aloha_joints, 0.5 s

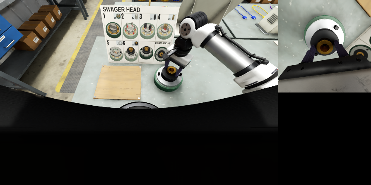R joints 92 99 -75 125 106 -96 80, 572 -178 86, 0 0 -100, 71 71 0, 63. Torso joints 521. Base. Head 0 63. Camera 233 0 484, 45 0 -89, 0 -100 0
[1.612, 1.731, -1.315, 2.187, 1.849, -1.679, 1.397, 0.57, 0.521, 0.000, 0.000, 0.000, -0.001, 1.099]

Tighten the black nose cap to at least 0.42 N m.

[1.596, 1.676, -1.287, 2.188, 1.821, -1.737, 0.362, 0.57, 0.521, 0.000, 0.000, 0.000, -0.001, 1.099]
